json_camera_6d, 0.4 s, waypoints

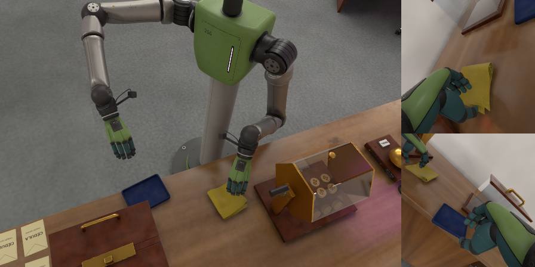R -268 62 1083, 5 73 68, 51 56 -65, 28, tips 15 25 124, 21 69 125, 4 69 125, -13 68 122, -28 71 109. L 130 204 1152, -1 67 75, 36 -69 62, 39, tips 15 -20 125, 21 -74 125, 4 -74 126, -13 -75 122, -28 -77 109. Camera 1094, 6 -56 -82
{"right": {"position": [-0.268, 0.062, 1.083], "rotation": [0.856, -0.384, 0.345, 0.513, 0.563, -0.648], "gripper": 0.028, "thumb": [0.015, 0.025, 0.124], "index": [0.021, 0.069, 0.125], "middle": [0.004, 0.069, 0.125], "ring": [-0.013, 0.068, 0.122], "little": [-0.028, 0.071, 0.109]}, "left": {"position": [0.130, 0.204, 1.152], "rotation": [-0.933, -0.274, 0.233, 0.359, -0.694, 0.624], "gripper": 0.039, "thumb": [0.015, -0.020, 0.125], "index": [0.021, -0.074, 0.125], "middle": [0.004, -0.074, 0.126], "ring": [-0.013, -0.075, 0.122], "little": [-0.028, -0.077, 0.109]}}

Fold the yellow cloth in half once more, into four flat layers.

{"right": {"position": [-0.268, 0.063, 1.083], "rotation": [0.857, -0.384, 0.345, 0.513, 0.563, -0.648], "gripper": 0.029, "thumb": [0.015, 0.024, 0.124], "index": [0.021, 0.069, 0.126], "middle": [0.004, 0.069, 0.125], "ring": [-0.013, 0.068, 0.122], "little": [-0.027, 0.071, 0.110]}, "left": {"position": [0.135, 0.210, 1.154], "rotation": [-0.994, -0.113, 0.004, 0.089, -0.763, 0.641], "gripper": 0.039, "thumb": [0.015, -0.019, 0.125], "index": [0.021, -0.073, 0.126], "middle": [0.004, -0.073, 0.126], "ring": [-0.013, -0.074, 0.122], "little": [-0.028, -0.077, 0.109]}}
